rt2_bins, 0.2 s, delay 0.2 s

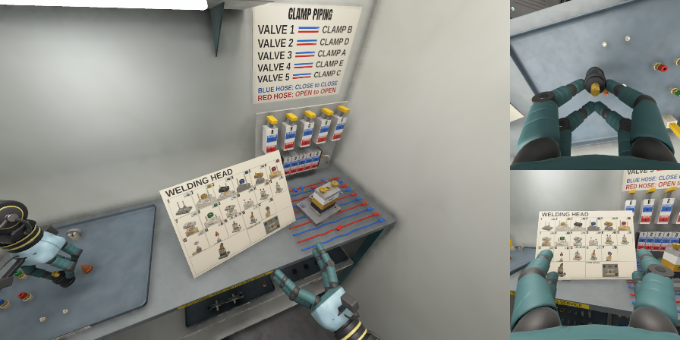R 356 -64 1012, 76 64 7, 64 -77 0, 112, tips 19 -66 131, 19 66 131, -19 66 131, -19 -66 131. L 266 553 967, 0 0 -100, -27 96 0, 23, tips 19 19 131, 19 -19 131, -19 -5 130, -19 5 130. Base. Camera 136 15 1475, 77 12 -62, 16 -99 0

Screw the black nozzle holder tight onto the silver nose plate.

0 128 128 128 128 128 128 0 128 128 128 128 128 128 128 128 128 128 128 128 129 112 141 128 128 126 237 128 128 128 128 128 128 128 128 128 128 128 128 128 128 128
